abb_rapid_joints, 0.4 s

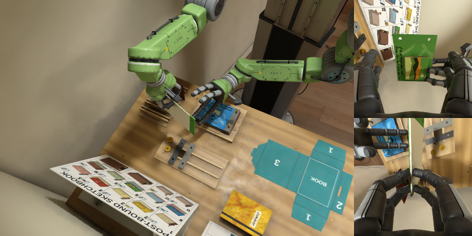R joints -8 -3 84 25 112 159 122, 496 -130 242, -19 1 -98, 98 -6 -19, 0, tips 18 -7 145, 18 6 145, -18 5 145, -18 -7 146. L joints -64 -15 6 87 57 72 87, 443 -52 184, 99 -8 9, -9 0 100, 126, tips 18 74 147, 18 -74 147, -18 -74 146, -18 74 146. Torso joints 839. Base. Camera 779 252 1014, -28 -36 -89, -66 75 -9
T_ROB_R: MoveAbsJ [-8.1,-3.1,84.1,25.3,112.1,159.5,122.4], vmax, fine, tool0;
T_ROB_R: g_MoveTo 0.0;
T_ROB_R: Set_thumb [18.4,-7.3,145.4];
T_ROB_R: Set_index [18.4,5.7,144.6];
T_ROB_R: Set_middle [-18.4,5.2,145.0];
T_ROB_R: Set_ring [-18.4,-6.6,145.9];
T_ROB_L: MoveAbsJ [-63.8,-15.3,5.7,87.3,57.1,71.9,86.9], vmax, fine, tool0;
T_ROB_L: g_MoveTo 126.1;
T_ROB_L: Set_thumb [18.4,73.7,146.7];
T_ROB_L: Set_index [18.4,-74.4,147.0];
T_ROB_L: Set_middle [-18.4,-74.0,146.5];
T_ROB_L: Set_ring [-18.4,74.2,146.4];
Set_torso [838.6];
Set_base [0.0,0.0,0.0];

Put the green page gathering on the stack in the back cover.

T_ROB_R: MoveAbsJ [-8.0,-3.1,84.1,25.4,112.2,159.5,122.4], vmax, fine, tool0;
T_ROB_R: g_MoveTo 0.5;
T_ROB_R: Set_thumb [18.4,22.8,124.4];
T_ROB_R: Set_index [18.4,-34.0,112.8];
T_ROB_R: Set_middle [-18.4,-34.9,114.0];
T_ROB_R: Set_ring [-18.4,34.9,111.7];
T_ROB_L: MoveAbsJ [-61.2,-14.2,5.8,86.5,57.6,68.8,88.1], vmax, fine, tool0;
T_ROB_L: Set_thumb [18.3,72.1,146.7];
T_ROB_L: Set_index [18.4,-71.7,146.1];
T_ROB_L: Set_middle [-18.4,-72.4,146.6];
T_ROB_L: Set_ring [-18.4,72.5,146.5];
Set_base [0.1,0.0,0.0];
